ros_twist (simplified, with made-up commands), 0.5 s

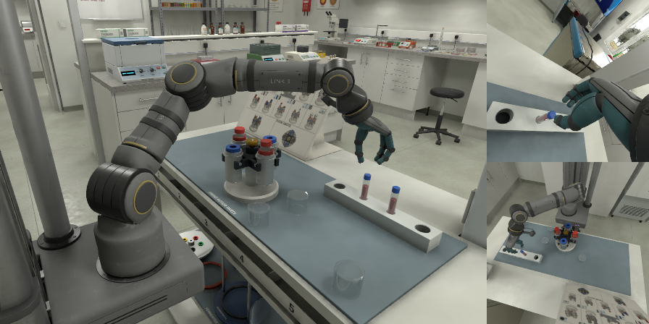R 579 -170 149, 0 0 -100, 87 -49 0, 27, tips 13 19 104, 18 59 105, 4 60 105. Base. Camera -66 -589 462, 51 75 -42, 83 -56 1

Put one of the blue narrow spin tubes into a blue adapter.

twist: {linear: {x: 0.000, y: 0.000, z: -0.003}, angular: {x: 0.00, y: 0.01, z: -0.01}}
gripper: {position: 0.027}
thumb: {thumb_x: 0.000, thumb_y: 0.000, thumb_z: 0.000}
index: {index_x: 0.000, index_y: 0.000, index_z: 0.000}
middle: {middle_x: 0.000, middle_y: 0.000, middle_z: 0.000}
cmd_vel: {linear: {x: 0.000, y: 0.000}, angular: {z: 0.000}}
